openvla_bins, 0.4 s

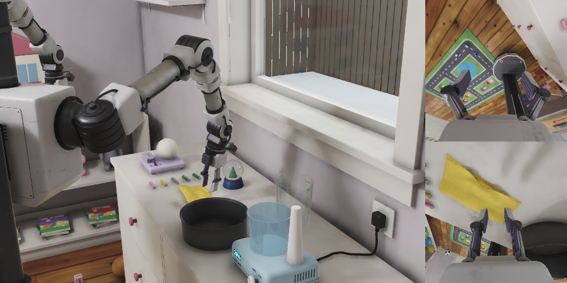R -11 149 1742, -16 91 39, 75 37 -55, 34. L -555 -97 1840, 3 94 33, 93 9 -35, 96. Camera 1640, -3 -94 -33

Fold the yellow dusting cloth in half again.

124 133 116 119 184 131 97 128 128 128 128 128 128 255
